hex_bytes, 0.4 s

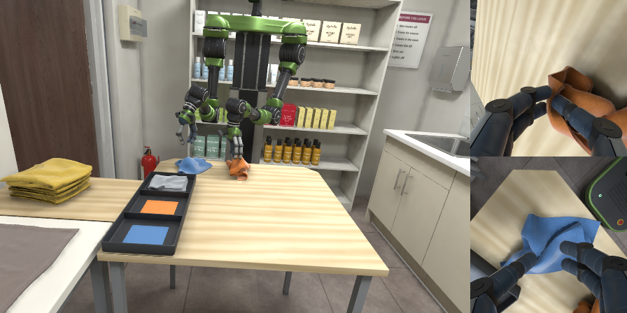R -204 403 1288, 0 100 -1, 62 1 79, 27, tips 0 -23 145, 12 21 146, -12 22 147. L 41 436 1206, 19 76 -62, -33 65 69, 0, tips 0 12 146, 12 -5 146, -12 -7 148. Base. Camera 534, 3 34 94, 100 -8 0

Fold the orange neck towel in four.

7A788C8047FB801821C8080080080080080080080080080074A7297D86D6795502FFF800800800800800800800800800800800800
